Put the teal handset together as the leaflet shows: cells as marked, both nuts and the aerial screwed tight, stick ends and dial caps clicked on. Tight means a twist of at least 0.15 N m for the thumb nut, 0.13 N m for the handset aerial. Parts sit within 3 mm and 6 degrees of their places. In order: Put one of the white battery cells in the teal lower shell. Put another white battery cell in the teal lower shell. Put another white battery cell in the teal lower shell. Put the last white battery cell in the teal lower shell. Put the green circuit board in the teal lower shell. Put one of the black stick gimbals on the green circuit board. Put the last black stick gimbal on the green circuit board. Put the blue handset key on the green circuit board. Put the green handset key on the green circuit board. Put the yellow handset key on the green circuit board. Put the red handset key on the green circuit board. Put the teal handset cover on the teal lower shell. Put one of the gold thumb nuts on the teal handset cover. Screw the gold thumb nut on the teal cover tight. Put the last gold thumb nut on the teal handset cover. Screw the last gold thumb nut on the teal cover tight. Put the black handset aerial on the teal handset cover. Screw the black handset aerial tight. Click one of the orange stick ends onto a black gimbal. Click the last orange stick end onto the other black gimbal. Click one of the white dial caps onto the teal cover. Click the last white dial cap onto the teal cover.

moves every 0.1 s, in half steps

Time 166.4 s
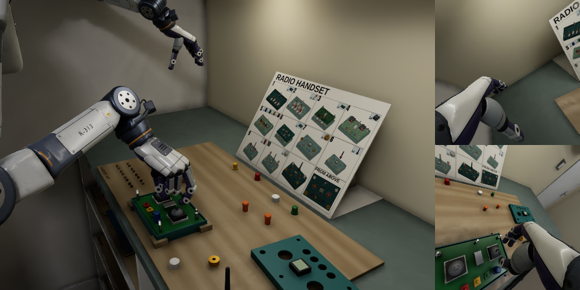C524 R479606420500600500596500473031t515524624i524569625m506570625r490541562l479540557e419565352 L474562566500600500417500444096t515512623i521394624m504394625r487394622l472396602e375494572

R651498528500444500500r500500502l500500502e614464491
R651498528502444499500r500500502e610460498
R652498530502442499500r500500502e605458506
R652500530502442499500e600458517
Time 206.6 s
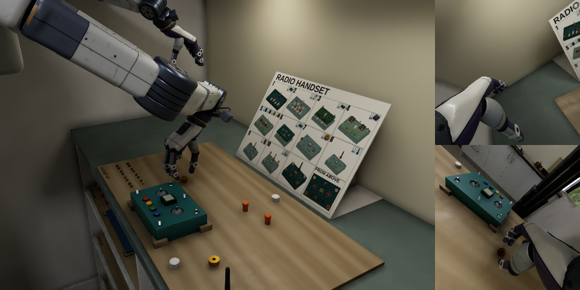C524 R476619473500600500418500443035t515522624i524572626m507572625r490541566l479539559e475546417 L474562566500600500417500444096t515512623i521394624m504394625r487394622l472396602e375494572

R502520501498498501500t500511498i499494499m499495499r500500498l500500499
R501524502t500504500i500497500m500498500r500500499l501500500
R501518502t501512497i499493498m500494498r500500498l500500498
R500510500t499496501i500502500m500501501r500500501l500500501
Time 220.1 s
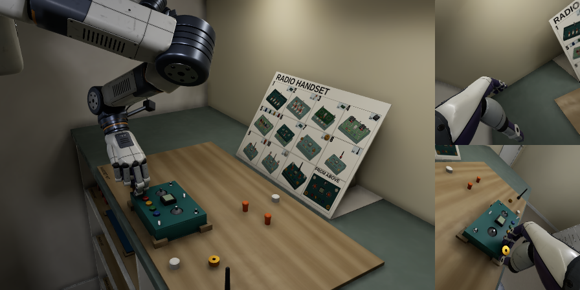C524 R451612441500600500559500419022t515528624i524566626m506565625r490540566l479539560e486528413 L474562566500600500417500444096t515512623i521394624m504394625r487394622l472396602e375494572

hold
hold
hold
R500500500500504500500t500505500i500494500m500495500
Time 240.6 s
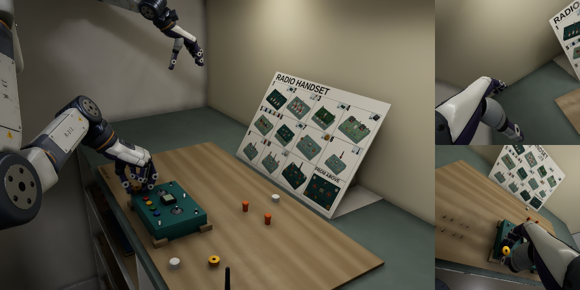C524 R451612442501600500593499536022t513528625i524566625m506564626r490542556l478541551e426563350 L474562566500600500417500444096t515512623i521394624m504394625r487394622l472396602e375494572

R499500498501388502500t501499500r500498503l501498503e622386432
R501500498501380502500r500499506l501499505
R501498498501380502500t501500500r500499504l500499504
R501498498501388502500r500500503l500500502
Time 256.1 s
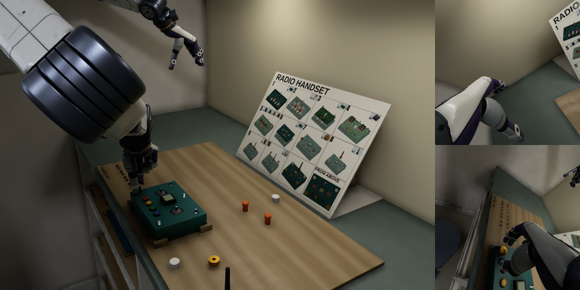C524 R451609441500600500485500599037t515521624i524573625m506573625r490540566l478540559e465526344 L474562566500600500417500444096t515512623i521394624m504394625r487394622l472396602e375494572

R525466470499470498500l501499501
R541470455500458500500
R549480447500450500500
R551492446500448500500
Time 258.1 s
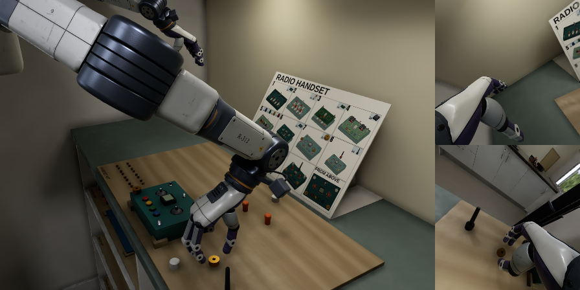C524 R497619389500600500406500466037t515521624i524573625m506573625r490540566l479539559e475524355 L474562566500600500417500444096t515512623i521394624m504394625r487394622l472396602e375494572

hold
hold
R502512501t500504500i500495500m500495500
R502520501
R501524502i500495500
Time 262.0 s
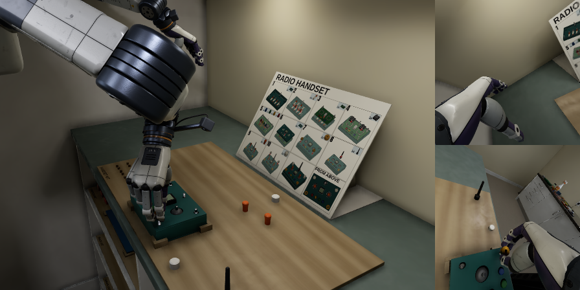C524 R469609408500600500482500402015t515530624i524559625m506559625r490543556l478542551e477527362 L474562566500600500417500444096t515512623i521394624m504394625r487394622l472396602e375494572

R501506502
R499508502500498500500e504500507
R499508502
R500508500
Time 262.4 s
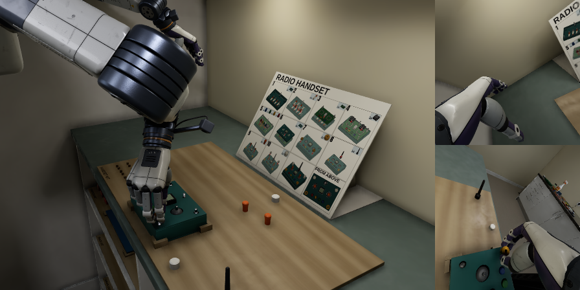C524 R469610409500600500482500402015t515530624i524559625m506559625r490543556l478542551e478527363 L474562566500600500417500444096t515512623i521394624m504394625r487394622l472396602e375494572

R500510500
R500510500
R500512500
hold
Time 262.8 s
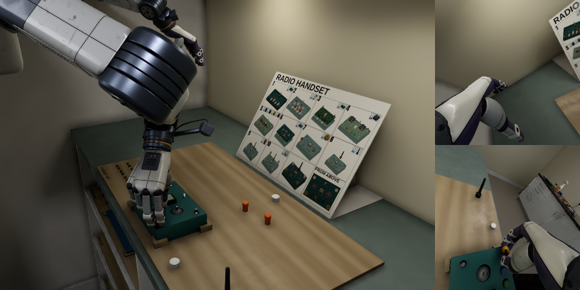C524 R469612409500600500482500402015t515530624i524559625m506559625r490543556l478542551e478528363 L474562566500600500417500444096t515512623i521394624m504394625r487394622l472396602e375494572

R500506500
R500500500
hold
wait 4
R501502502500514500500
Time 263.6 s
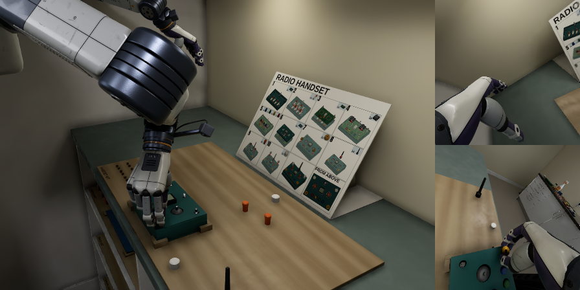C524 R469612409500600500482500402015t515530624i524559625m506559625r490543556l478542551e478528363 L474562566500600500417500444096t515512623i521394624m504394625r487394622l472396602e375494572

R499502502500530500500
R499502502500558500500
R499502502500580500500
R501502502500602500500
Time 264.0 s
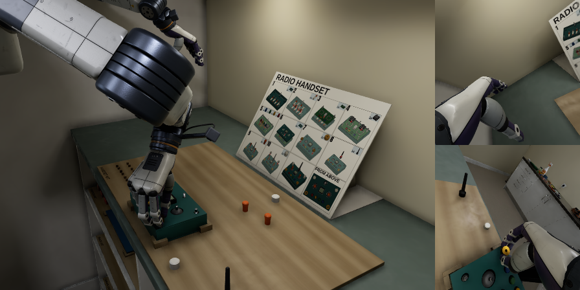C524 R469612409500600500452500412014t515530624i524559625m507560625r490543556l478542551e477528362 L474562566500600500417500444096t515512623i521394624m504394625r487394622l472396602e375494572

R501502502500612500500
R501502502500620500500
R501502502502620499500
R502502499502622499500
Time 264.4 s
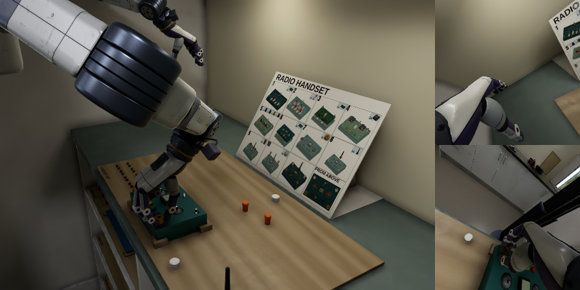C524 R469612409500600499409500460014t515530624i524559625m507560625r490543556l478542551e473525354 L474562566500600500417500444096t515512623i521394624m504394625r487394622l472396602e375494572

R502502499502620499500e471452440
R502502499502622499500
R502502501502620499500
R502502499502620499500
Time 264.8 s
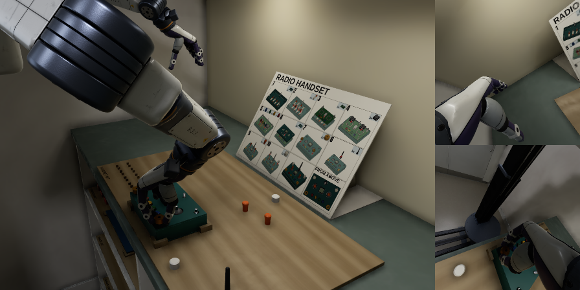C524 R469612409500600499411500545014t515530624i524559625m507560625r490543556l478542551e467516342 L474562566500600500417500444096t515512623i521394624m504394625r487394622l472396602e375494572

R504502499502620499500t503510498
R504502499502622499500
R504502499500616500500
R503502497500588500500
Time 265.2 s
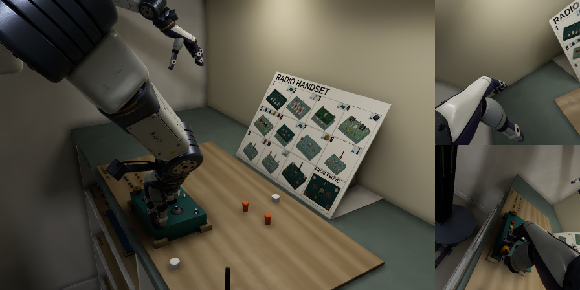C524 R469612409500600500459500591014t516530624i524559625m507560625r490543556l478542551e461506334 L474562566500600500417500444096t515512623i521394624m504394625r487394622l472396602e375494572

R501502498502552499500
R501502498501528498500
R501502498499522498500
R501502498500522500500
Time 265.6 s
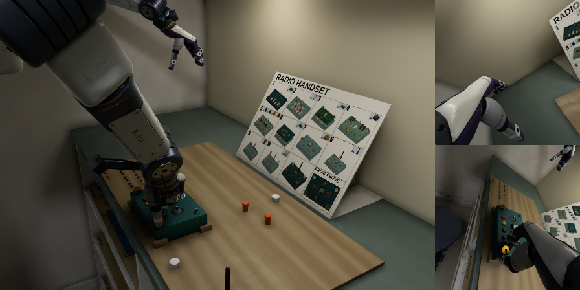C524 R469612409500600500493500600014t516530624i524559625m507560625r490543556l478542551e459503333 L474562566500600500417500444096t515512623i521394624m504394625r487394622l472396602e375494572

R501502498500522500500
R499502498500522500500
R500502500500518500500
R498500501500512500500
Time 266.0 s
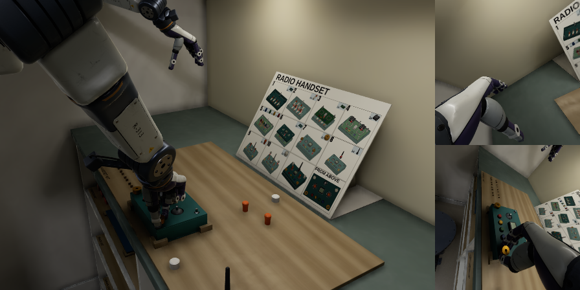C524 R469612409500600500508500600014t516530624i524559625m507560625r490543556l478542551e459502333 L474562566500600500417500444096t515512623i521394624m504394625r487394622l472396602e375494572

R500500500500508500500
hold
Rt501509498m499495499
Rt501506498i499495498m499497499
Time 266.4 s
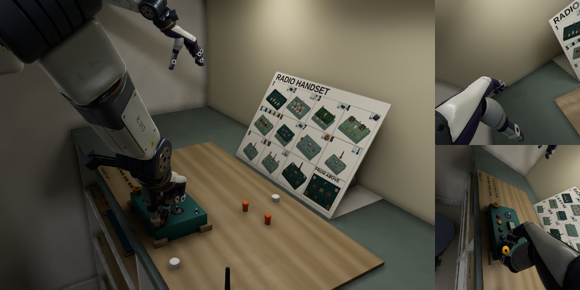C524 R469612409500600500512500599015t515530624i524559625m506560625r490543556l478542551e459502332 L474562566500600500417500444096t515512623i521394624m504394625r487394622l472396602e375494572

hold
Ri499495499
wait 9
Re500502500
Re500502500
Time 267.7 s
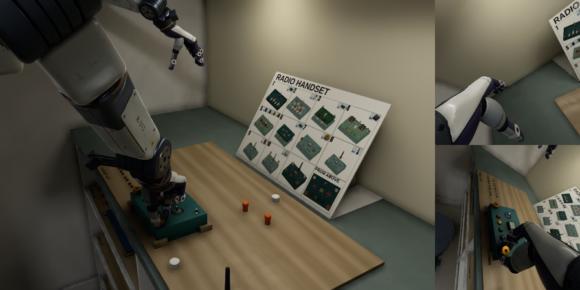C524 R469612409500600500512500599015t515530624i524559626m506560625r490543556l478542551e459502332 L474562566500600500417500444096t515512623i521394624m504394625r487394622l472396602e375494572

Re500500500
Re500500500
Re500500500
Re500500500
Re500500500
Rt500507499e500502500
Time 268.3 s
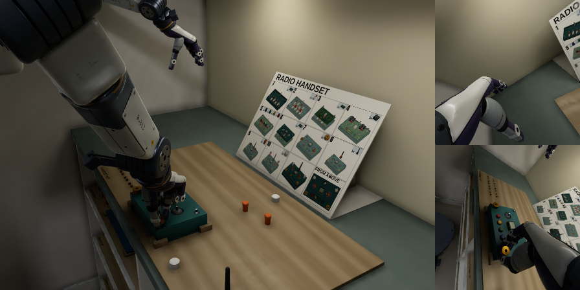C524 R469612409500600500512500599015t515530624i524559626m506560625r490543556l478542551e459502332 L474562566500600500417500444096t515512623i521394624m504394625r487394622l472396602e375494572

Re500502500
Re500500500
Rt501508498i498494498m501496499e500500500
R500502500e415568456
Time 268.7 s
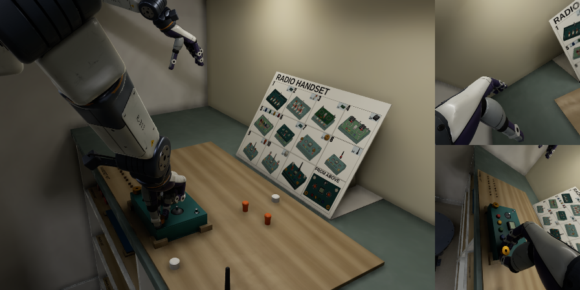C524 R469612409500600500512500599015t515530624i524559626m506560625r490543556l478542551e459502332 L474562566500600500417500444096t515512623i521394624m504394625r487394622l472396602e375494572

Rm500496499e475520484
Rt501509497i499493497e500502500 Le500502500
Rt501510497m499495498e496502499
Ri499494498 Le502488501
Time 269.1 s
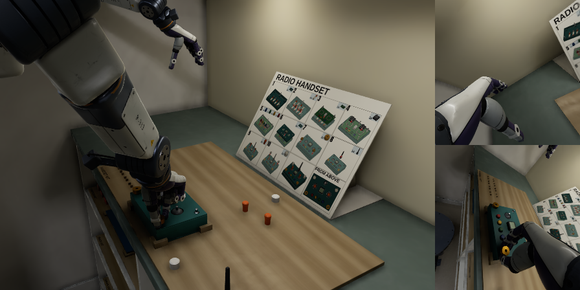C524 R469612409500600500512500599014t515530624i524559625m506559625r490543556l478542551e459502332 L474562566500600500417500444096t515512623i521394624m504394625r487394622l472396602e375494572

Re499502502
Re501498502
Re498502501
Re498498501
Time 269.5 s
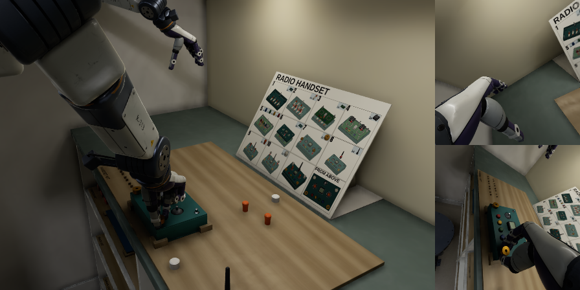C524 R469612409500600500512500599015t515530624i524559625m506559625r490543556l478542551e459502332 L474562566500600500417500444096t515512623i521394624m504394625r487394622l472396602e375494572

Re498500501
Re498500501
Re499500502
Re501500502
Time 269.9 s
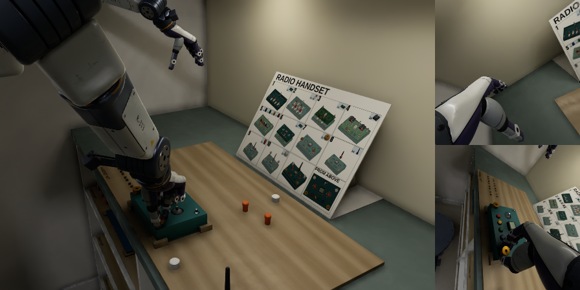C524 R469612409500600500512500599014t515530624i524559625m506559625r490543556l478542551e459502332 L474562566500600500417500444096t515512623i521394624m504394625r487394622l472396602e375494572

Re499500502
Re498500501
Re498500501
Re498500501
Re498500501
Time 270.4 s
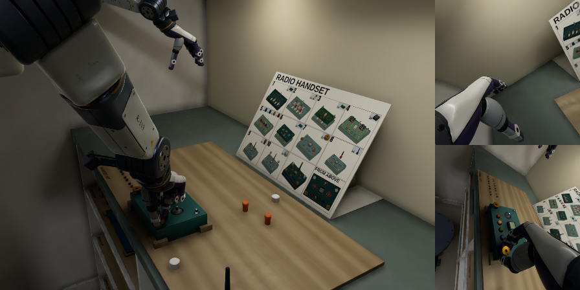C524 R469612409500600500512500599015t515530624i524559625m506559625r490543556l478542551e459502332 L474562566500600500417500444096t515512623i521394624m504394625r487394622l472396602e375494572

hold
hold
R499502498500496500500t501509498i499494498m500496499
R499502498499492498500t500504499i500498499m500498499
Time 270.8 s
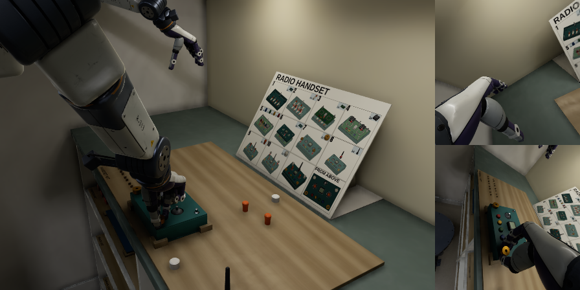C524 R469612409500600500511500599015t515530624i524559625m506560625r490543556l478542551e459502332 L474562566500600500417500444096t515512623i521394624m504394625r487394622l472396602e375494572

R499502498500486500500t500499500i500501500m500501500
R499502498498480501500t500497500i500503500m500503500
R501502498498470501500t500496500m500503500
R502502499500458500500t500498500
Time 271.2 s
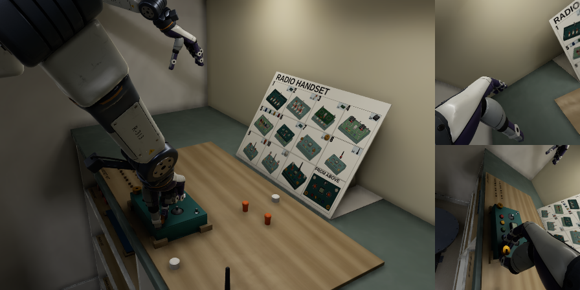C524 R469612409500600499502501600019t515528624i524562626m506562625r490543556l478542551e459503333 L474562566500600500417500444096t515512623i521394624m504394625r487394622l472396602e375494572

R501500502502442499500t500501500i500501500
R499500502502428501500
R499500502500410500500
R501500502500392500500i500503500m500502500r500498502l500499501
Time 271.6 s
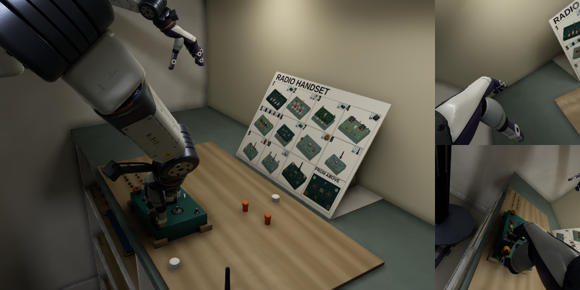C524 R469613409500600500456500590020t515528624i524563626m506563625r490543556l478542551e461508335 L474562566500600500417500444096t515512623i521394624m504394625r487394622l472396602e375494572

R501500502500382500500r500498504l500499503
R502500501498376501500m500502500l500499503
R502500499498376501500r500499503l500500503e542558559
R502500499498376499500
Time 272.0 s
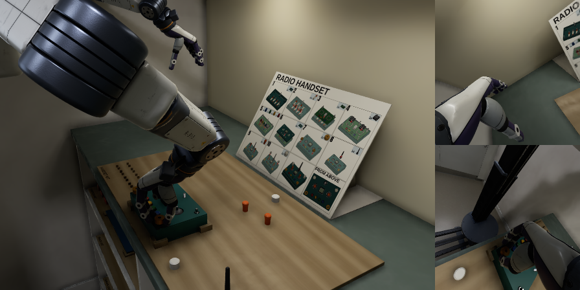C524 R469612409500600501405500532023t515528624i524566626m506565625r490541560l478540554e467519343 L475562566500600500417500444096t515512623i521394624m504394625r487394622l472396602e375494572

R500500500498378499500r500500502
R501502502498376499500
R501502502498376499500l501499501
R500500500498376499500
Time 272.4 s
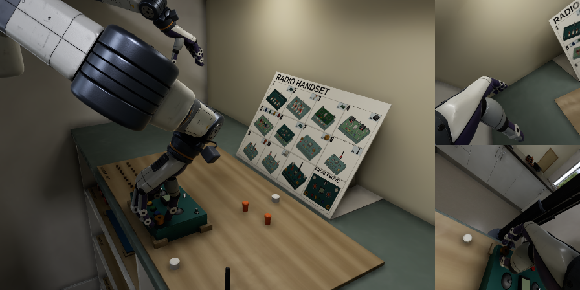C524 R469612409500600501411500454023t515528624i524566626m506566625r490541562l478540555e474527355 L474562566500600500417500444096t515512623i521394624m504394625r487394622l472396602e375494572

R500500500498392499500e521518546
R500500500499410498500
R502500501499444498500r500500501l500500501
R500502500499472498500r500500502l500500502
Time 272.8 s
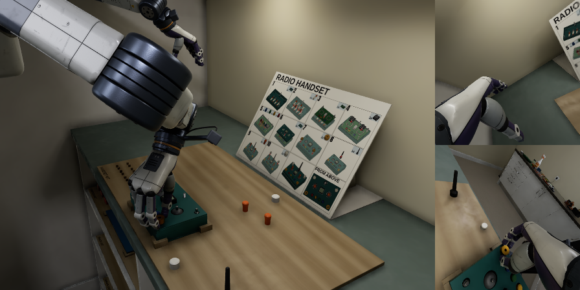C524 R469612409500600500449500414023t515528624i524566626m506566625r490541562l479540556e476530361 L474562566500600500417500444096t515512623i521394624m504394625r487394622l472396602e375494572

hold
R500502500r500500502l500500502
Rr500500502
Rt500503501i500494500m500495500r500500502l500499502
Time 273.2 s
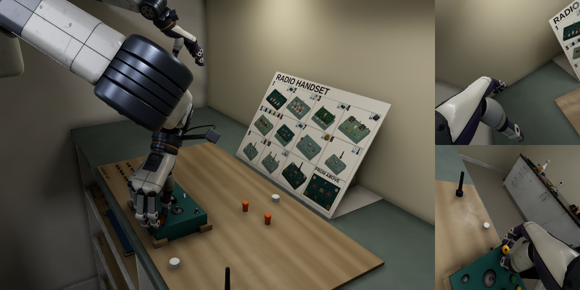C524 R469612409500600500455500411023t515528624i524566626m506566625r490541565l478540559e477530362 L475562566500600500417500444096t515512623i521394624m504394625r487394622l472396602e375494572

R500498500500504500500
R500496500501510502500t500504501i500494500m500495500
R500496500501524502500t500506500i499499500m500495500
R500498500500540500500t500501499i499499499m500495500
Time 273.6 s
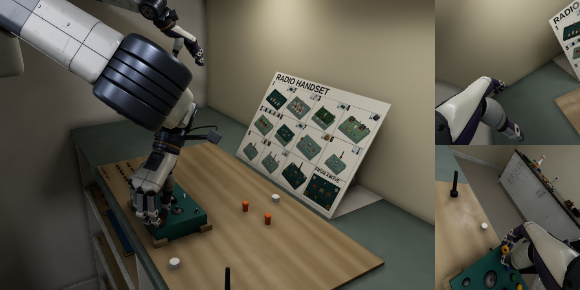C524 R469612409500600500447500415015t514531625i524562626m506559626r490541566l478539560e476530361 L474562566500600500417500444096t515512623i521394624m504394625r487394622l472396602e375494572

R500500500500566500500m500494500
R500500500500588500500t501508498i500494498m500498498l501500499
R502500499500598500500t502513497i499493498m500498497r500500498l501501498
R502500499500594500500t503517496i499492499m500496497r500500497l501500497
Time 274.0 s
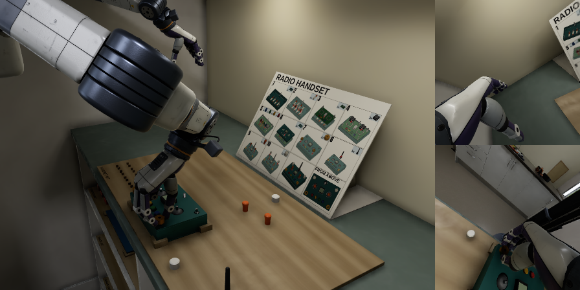C524 R469612409500600500410500456013t513532625i524560625m506559625r490541565l479539559e474528356 L474562566500600500417500444096t515512623i521394624m504394625r487394622l472396602e375494572

R502500499500576500500t504515496l501500497
R501498498500556500500i499493498m500494498r500500497l501500497
R499500498500530500500r500500497
Rl500500498
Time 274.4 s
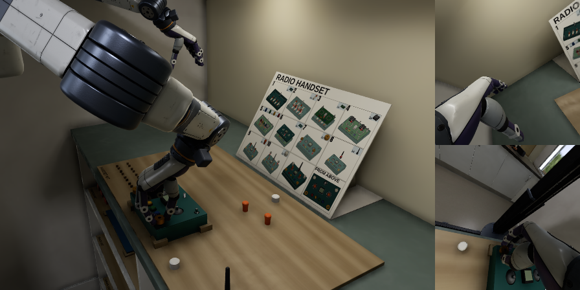C524 R469612409500600499401500487012t513532625i524560626m506558625r491540561l480539555e471525351 L474562566500600500417500444096t515512623i521394624m504394625r487394622l472396602e375494572

R499500498t505514496r500500497l500500498
R499500498502500499500
Rt506514496r499501497l500501498
hold
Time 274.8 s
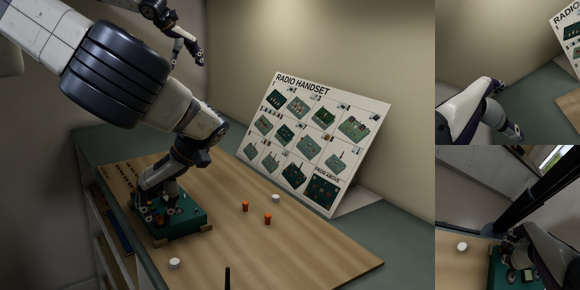C524 R469612409500600500401500487012t513532625i524560626m506558625r490541558l479540553e471525350 L474562566500600500417500444096t515512623i521394624m504394625r487394622l472396602e375494572

hold
Rr500501498l500501499
Re491512496
Re483524492
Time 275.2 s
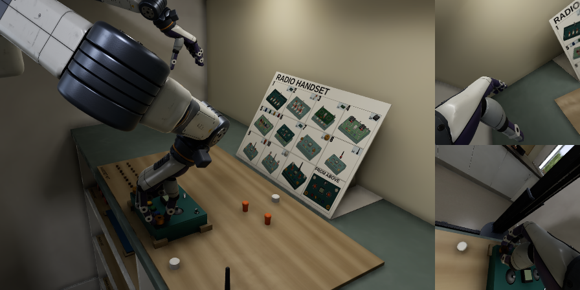C524 R469612410500600500401500487012t514532625i525561626m506558625r490542556l478541551e471525350 L475562566500600500417500444096t515512623i521394624m504394625r487394622l472396602e375494572

Rr500502499l500501499e476532490
Re475536493
Re473536493
Re472538496
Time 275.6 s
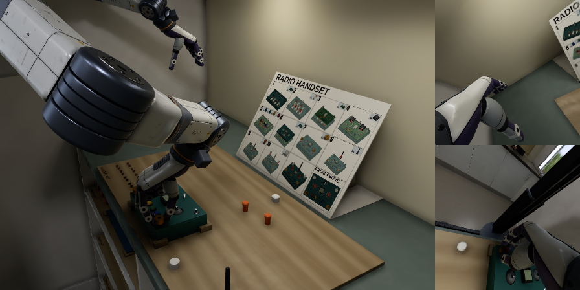C524 R469612409500600500401500487012t514532625i525561626m506558625r490543556l478542551e466532348 L475562566500600500417500444096t515512623i521394624m504394625r487394622l472396602e375494572

Re470540496
Re468542499
Re466546499
Re463548502
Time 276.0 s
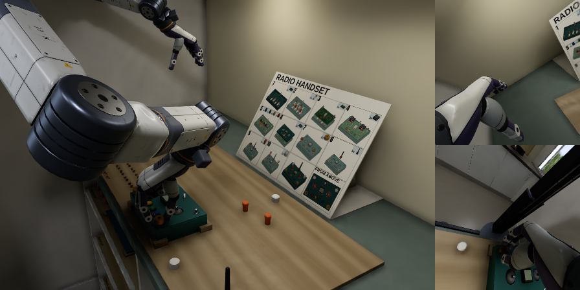C524 R469612409500600500401500487012t514532625i525561626m506558625r490543556l478542551e460540348 L474563566500600500417500444096t515512623i521394624m504394625r487394622l472396602e375494572

Re462548506
hold
hold
hold
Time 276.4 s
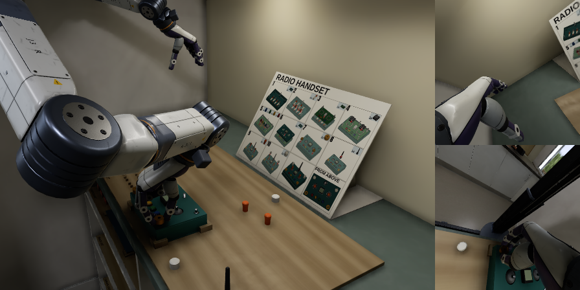C524 R469612409500600500401500487012t514532625i525561626m506558625r490543556l478542551e455546349 L474562566500600500417500444096t515512623i521394624m504394625r487394622l472396602e375494572

R501500498500516500500e492502492
R501500496500536500500
R499500496500568500500t506514496i498492497
R499500496498596501500
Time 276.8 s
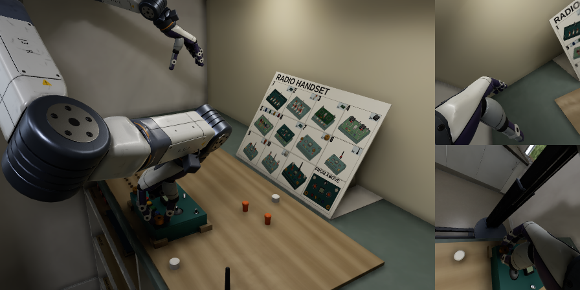C524 R469612409500600500401500516012t514532625i524560626m506558625r490543556l478542551e453545345 L475563566500600500417500444096t515512623i521394624m504394625r487394622l472396602e375495572

R499500496500612500500
R499500496500616500500e437458433
R497498497500618500500
R497500497500618500500e411472442
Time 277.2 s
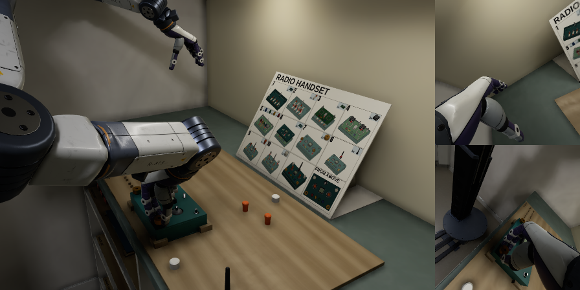C524 R469612409500600499432501573013t514532625i524561625m506558625r490543556l478542551e442538334 L475562566500600500417500444096t515512623i521394624m504394625r487394622l472396602e375494572

R497500497500618500500
R495500497502618499500
R494500500502620499500e372520480
R494498500502618499500e348550508
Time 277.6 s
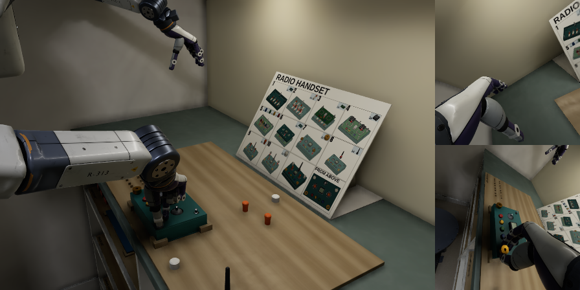C524 R470612409500600499511501599012t515532625i524561626m506558625r490543556l478542551e422537326 L475563566500600500417500444096t515512623i521394624m504394625r487394622l472396602e375495572

R494498502502616499500
R493500504502618499500e314608592
R493500506500618500500e313620640
R493498506500614500500e340606664
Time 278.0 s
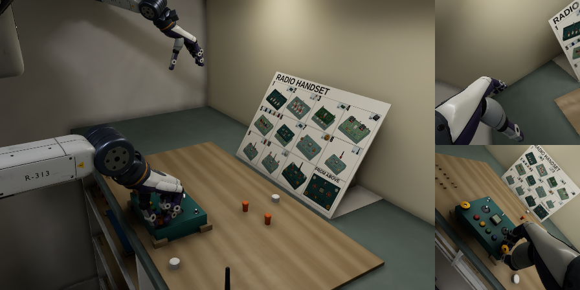C524 R469612408500600500576501564012t515533625i524562626m506558625r490543556l478542551e390555340 L475562565500600500417500444096t515512623i521394624m504394625r487394622l472396602e375495572

R496498507500596500500e391570637
R496498507500572500500e442538589
R498498507500540500500e477516544
R500498506502518499500
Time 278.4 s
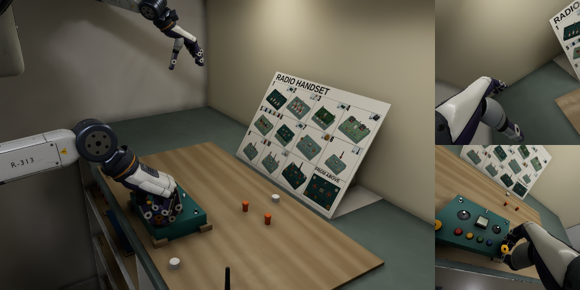C524 R469612408499600499596501527012t516533625i524562626m506558625r490543556l478542551e375564359 L475562566500600500417500444096t515512623i521394624m504394625r487394622l472396602e375494572

hold
Rt503513497m500494497
hold
R500500508500498500500t501507498i499495499m500497498e506500492
